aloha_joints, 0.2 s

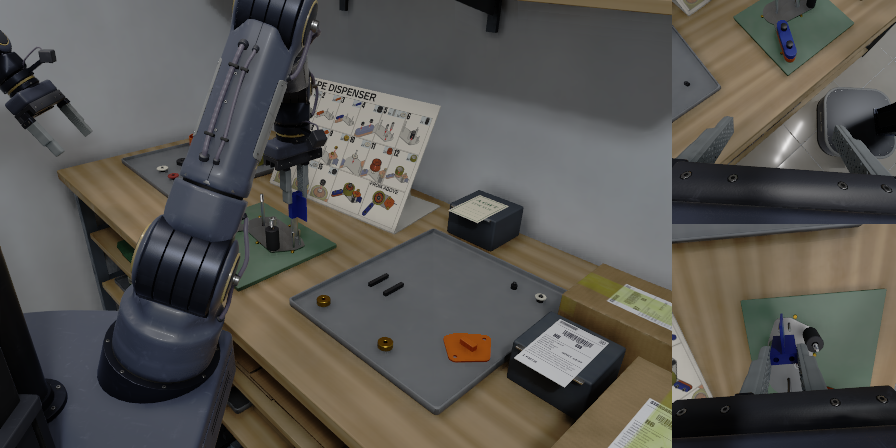R joints 2 25 -5 94 -21 60 140, 476 -295 135, 0 0 -100, -69 72 0, 28. L joints 17 34 22 73 3 76 -91, 538 172 225, -2 -57 -82, -100 4 0, 110. Torso joints 480. Base. Camera -522 -411 607, 88 3 -47, 3 -100 0
[0.303, 0.590, 0.388, 1.281, 0.051, 1.319, -1.591, 1.00, 0.035, 0.439, -0.095, 1.646, -0.358, 1.040, 2.436, 0.25, 0.480, 0.000, 0.000, 0.000]

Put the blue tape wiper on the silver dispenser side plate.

[0.303, 0.590, 0.389, 1.281, 0.051, 1.319, -1.591, 1.00, 0.037, 0.456, -0.101, 1.660, -0.360, 1.009, 2.445, 0.12, 0.480, 0.000, 0.000, 0.001]
